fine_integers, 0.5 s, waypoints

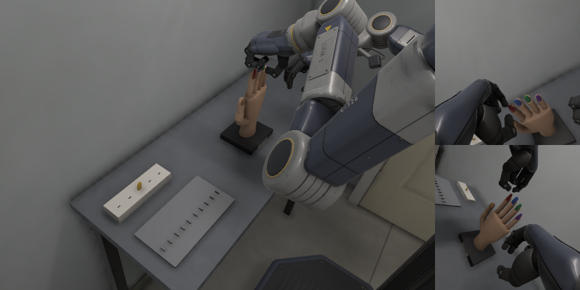R 386 -186 167, 24 14 -96, 78 56 28, 30, tips 15 24 124, 24 69 125, 6 69 125, -10 40 66, -21 39 59. L 442 -52 247, 16 -9 -98, -99 -6 -16, 6, tips 17 -31 106, 18 -63 108, 6 -43 74, -10 -40 66, -21 -39 59. Base. Camera 153 576 650, 38 -61 -69, -80 -59 9
38620,-18613,16710,13654,26343,3574,3005,1492,2426,12427,2397,6930,12535,618,6931,12513,-1006,4050,6573,-2138,3929,5949,44206,-5150,24657,-22332,21290,-2833,647,1729,-3146,10609,1781,-6272,10796,636,-4314,7416,-956,-3994,6578,-2145,-3941,5926,0,0,0

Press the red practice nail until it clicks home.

38625,-18623,16705,13655,26343,3571,3029,1508,2433,12428,2409,6908,12537,639,6964,12522,-1012,4048,6584,-2111,3940,5946,44426,-5188,23675,-22237,21221,-2862,653,1799,-3142,10603,1826,-6240,10795,632,-4327,7441,-958,-3985,6577,-2078,-3892,5947,-9,12,1
